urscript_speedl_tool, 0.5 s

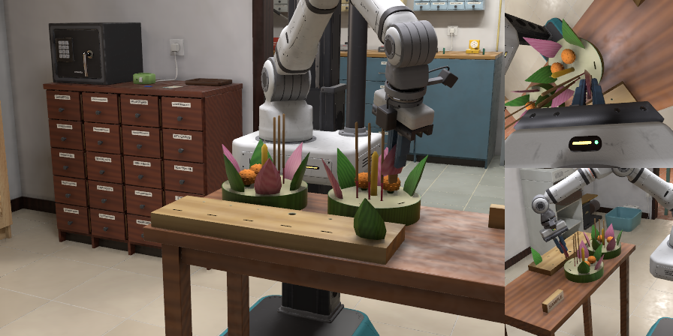R 262 256 1140, 2 94 35, 45 31 -84, 10. Base. Camera 388, 0 23 97, 100 1 0

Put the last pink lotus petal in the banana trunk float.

speedl(in_tool([0.035, 0.014, 0.071, 0.04, -0.05, -0.18]), a=5)
rq_move(237)
set_base([0.000, 0.000, 0.000])
